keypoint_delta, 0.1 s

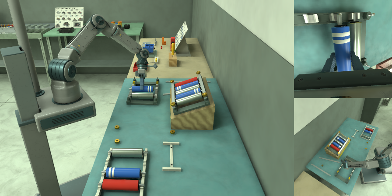R -53 724 1553, -4 90 -43, -8 -43 -90, 39. Base. Camera 1637, -1 46 89, 100 3 0

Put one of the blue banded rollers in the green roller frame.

R501501500500497491501505507 B500500500
